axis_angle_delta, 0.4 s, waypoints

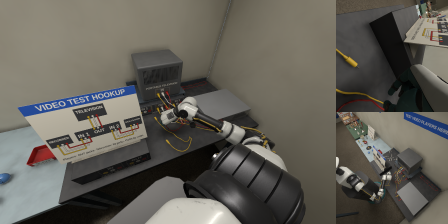R 423 -330 92, 45 -16 -88, 20 98 -7, 4, tips 16 33 123, 16 60 124, 6 44 73, -10 40 65, -21 39 59. Base. Head -38 45. Camera 66 -55 669, 54 -43 -73, -62 -79 1

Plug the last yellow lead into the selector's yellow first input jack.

position: 12.1 0.1 -4.9; rotation: 0.16 -0.96 0.22 14.7; gripper: 1.0; thumb: -0.1 -0.4 0.1; index: -0.1 0.5 0.1; middle: 0.0 0.0 0.2; ring: 0.0 0.0 0.1; little: 0.0 0.0 0.1
base: 0.0 0.0 0.0
